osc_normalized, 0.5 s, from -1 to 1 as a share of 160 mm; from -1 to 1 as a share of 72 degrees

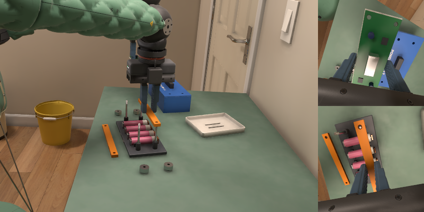R 665 -330 87, 1 0 -100, 98 20 1, 15. L 661 -51 133, 0 0 -100, 98 21 -1, 57. Camera 598 -1126 416, 11 92 -38, 99 -9 7

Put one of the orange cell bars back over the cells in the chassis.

[0.006, 0.001, -0.086, 0.000, 0.000, 0.000, 0.83, 0.000, 0.000, 0.000, 0.000, 0.000, 0.000, 0.01]
